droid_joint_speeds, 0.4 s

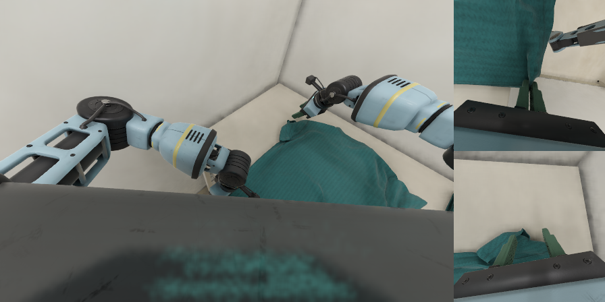R joints 99 41 -98 71 -96 44 -24, 672 -283 895, 46 22 -86, 76 -60 25, 52. L joints 94 11 -109 111 75 -84 -30, 293 29 822, -8 17 -98, -71 68 17, 5. Torso joints 467. Base. Camera 143 5 1371, 53 4 -85, 7 -100 0

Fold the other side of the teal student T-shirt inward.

[-0.17, -0.28, 0.13, -0.56, 0.42, 0.17, -0.36, 0.57, 0.00, 0.00, 0.00, 0.00, 0.00, 0.00, 0.00, 0.94, 0.000, 0.000, 0.000, 0.000]
